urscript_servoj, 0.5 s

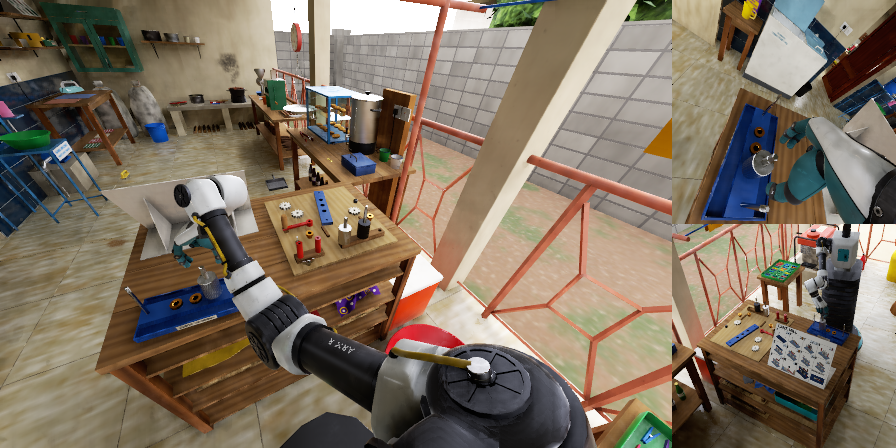R joints 54 -10 78 21 -103 -40, 619 -63 976, 0 0 -100, 56 83 0, 61, tips 15 9 124, 23 85 126, 6 85 125, -10 40 66, -21 39 59. Torso joints 320. Base. Head -40 36. Camera 87 -58 1432, 59 -52 -62, -64 -76 4
servoj([0.9452, -0.1828, 1.3637, 0.3699, -1.8005, -0.6921])
rq_move(92)
set_thumb([0.015, 0.009, 0.124])
set_index([0.023, 0.085, 0.126])
set_middle([0.006, 0.085, 0.125])
set_ring([-0.010, 0.040, 0.066])
set_little([-0.021, 0.039, 0.059])
set_torso([0.320])
set_base([0.000, 0.000, 0.0000])
set_head([-0.7001, 0.6203])

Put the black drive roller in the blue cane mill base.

servoj([0.8833, 0.0659, 1.5596, 0.5514, -1.8749, -0.5584])
rq_move(90)
set_thumb([0.015, 0.008, 0.124])
set_index([0.023, 0.086, 0.126])
set_base([0.000, 0.000, -0.0002])
